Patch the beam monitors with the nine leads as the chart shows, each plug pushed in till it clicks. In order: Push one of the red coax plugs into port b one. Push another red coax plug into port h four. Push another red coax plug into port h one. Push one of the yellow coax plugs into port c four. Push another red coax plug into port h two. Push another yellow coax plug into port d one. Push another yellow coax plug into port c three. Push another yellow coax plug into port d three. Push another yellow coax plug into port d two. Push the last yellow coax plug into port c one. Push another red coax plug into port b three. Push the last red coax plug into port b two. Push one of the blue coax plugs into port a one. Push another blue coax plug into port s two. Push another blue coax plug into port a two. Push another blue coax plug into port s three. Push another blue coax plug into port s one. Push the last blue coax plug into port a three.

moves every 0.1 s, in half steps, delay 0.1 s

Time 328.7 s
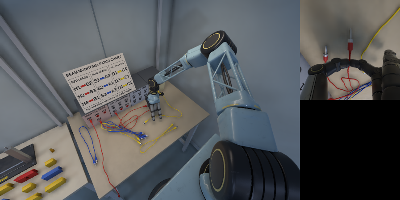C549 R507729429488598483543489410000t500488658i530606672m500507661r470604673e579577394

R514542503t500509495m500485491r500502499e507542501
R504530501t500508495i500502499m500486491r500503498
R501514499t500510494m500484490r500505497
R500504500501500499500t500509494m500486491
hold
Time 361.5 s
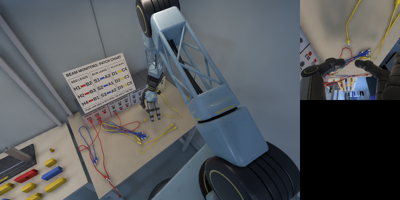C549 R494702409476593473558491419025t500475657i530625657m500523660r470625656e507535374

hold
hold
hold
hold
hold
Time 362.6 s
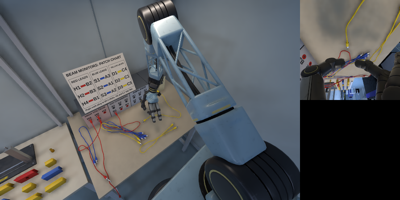C549 R493715409470587461562487423025t500475657i530625657m500523660r470625656e510548381

R490590496475496523500e564630558
R491584494479496518500e555620544
R494576494485498513500
R496560496492500509500
R499542496
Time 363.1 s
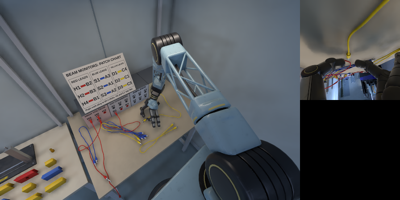C549 R491733407462577448566483427025t500475657i530625657m500523660r470625656e520576390

R500522497
hold
Rt500500501
R501504499
Rt500499502
hold
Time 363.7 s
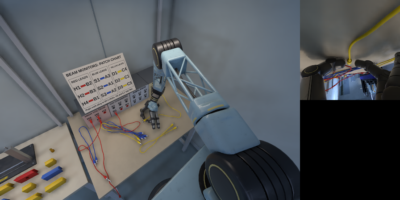C549 R491735407461577449566485426024t500476657i530625657m500523660r470625656e520579391

Rt500499502
Rt500499502
hold
Rt500501501m500498500
Rt500504501m500495500
hold
Rm500495500
Rt500503501m500495500
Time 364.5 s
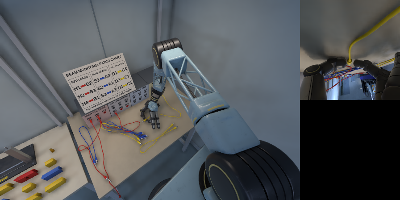C549 R491735407461577449566485426015t500480657i530625657m500518660r470625656e520578391

Rm500495500
Rt500503500m500495500
Rt500503500m500495500
Rt500503500m500495500
Rt500499500m500498499r500499501
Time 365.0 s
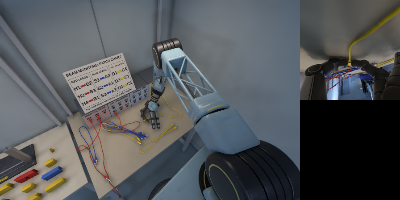C549 R491735407461577449566484426007t500482658i530625657m500512661r470625656e520579391

Rt500502499i500497503m500495497r500496503
Rt500504498i500495505m500493496r500494506
Ri500493506m500493496r500493506
Rt500505498m500492496r500494505
Ri500497502m500491495
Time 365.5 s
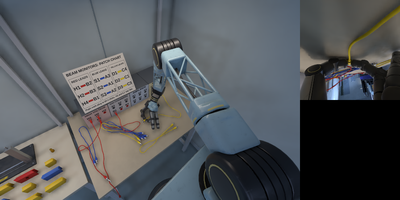C549 R491735407461577449566484426007t500482657i530618663m500512660r470618663e520579391

Rt500506498i500496503m500490495r500496503
Ri500495504r500496503
Rt500507497i500494504m500489494r500496503
hold
Rt500508497m500487493r500497502
Rt500508496i500495503m500486492
hold
Rt500509495i500495504m500485491r500497502
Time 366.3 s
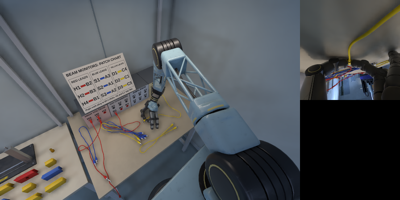C549 R491735407461577449566484426006t500483658i530612666m500512660r470611668e520579391

hold
Rt500510495i500494504m500483490r500497502
Ri500496503r500497502
Rt500511494m500482489
Ri500495503m500481488r500498501
Ri500496502r500498501
Rt500512493m500480487r500498501
Ri500493504m500479487r500497502
Rt500513493i500492505m500478486r500496502
hold
